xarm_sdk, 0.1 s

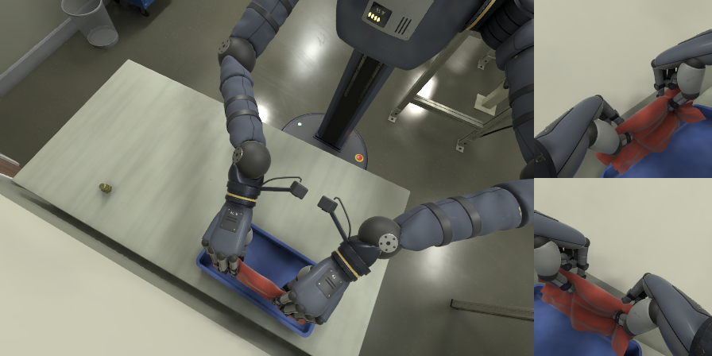R 767 8 994, 50 27 -82, 83 12 54, 0, tips 17 33 124, 17 50 125, 6 45 63, -10 43 56, -22 42 51. L 761 111 992, 49 -28 -83, -83 15 -54, 0, tips 18 -35 124, 16 -53 126, 7 -45 63, -10 -43 56, -22 -42 51. Camera 756 48 1536, -33 -16 -93, -54 84 5
right.set_servo_cartesian([766.9, 7.7, 993.6, 146.5, -9.7, 104.3])
right.set_gripper_position(0)
right.move_thumb(17.4, 32.8, 123.6)
right.move_index(16.8, 50.3, 125.3)
right.move_middle(6.4, 44.9, 62.6)
right.move_ring(-10.5, 43.2, 55.8)
right.move_little(-22.0, 41.7, 51.0)
left.set_servo_cartesian([761.3, 111.1, 991.8, -146.9, -9.4, -106.0])
left.set_gripper_position(0)
left.move_thumb(17.8, -35.4, 124.2)
left.move_index(16.3, -53.3, 125.9)
left.move_middle(6.7, -44.7, 62.9)
left.move_ring(-10.1, -42.8, 56.1)
left.move_little(-21.7, -41.5, 51.1)

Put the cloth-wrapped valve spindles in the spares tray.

right.set_servo_cartesian([776.9, 10.2, 991.0, 145.8, -9.9, 104.5])
right.move_thumb(19.2, 65.5, 108.9)
right.move_index(23.8, 16.0, 104.2)
right.move_middle(6.5, 44.1, 63.2)
right.move_ring(-10.6, 43.5, 55.5)
right.move_little(-21.3, 40.9, 51.6)
left.set_servo_cartesian([771.6, 110.9, 988.4, -146.4, -9.6, -106.1])
left.move_thumb(19.3, -68.9, 108.1)
left.move_index(23.3, -19.8, 106.9)
left.move_middle(6.7, -44.2, 63.3)
left.move_ring(-10.0, -42.4, 56.0)
left.move_little(-21.3, -41.5, 51.3)
